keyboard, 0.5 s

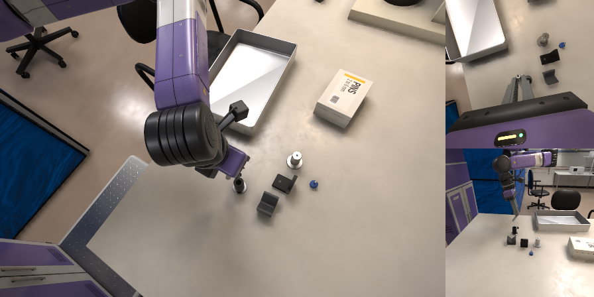R -43 522 211, 15 96 24, 84 0 -54, 12. Camera 663, -11 90 42, 99 12 0

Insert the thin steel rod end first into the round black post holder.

> d14 f12 s15 i11 l7 x12
